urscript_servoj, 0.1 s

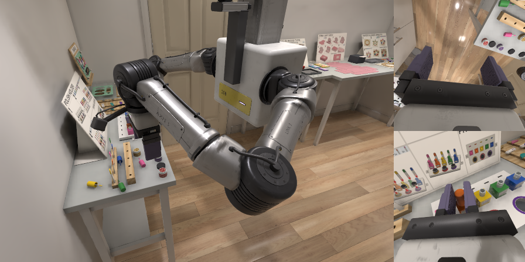R joints 70 63 -119 127 -25 -102 -58, 448 -384 80, 85 -51 -11, -52 -86 1, 19. L joints 81 35 -60 106 89 -115 69, 494 165 285, 0 0 -100, 0 -100 0, 94. Torso joints 379. Base. Camera 589 615 601, -40 -74 -53, -88 47 0
servoj([1.2159, 1.1061, -2.0791, 2.2142, -0.4434, -1.7839, -1.0200]) # right
rq_move(204) # right
servoj([1.4074, 0.6154, -1.0546, 1.8576, 1.5571, -2.0115, 1.2046]) # left
rq_move(0) # left
set_torso([0.379])
set_base([0.000, 0.000, 0.0000])

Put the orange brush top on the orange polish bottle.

servoj([1.2159, 1.1060, -2.0788, 2.2143, -0.4426, -1.7836, -1.0196]) # right
rq_move(164) # right
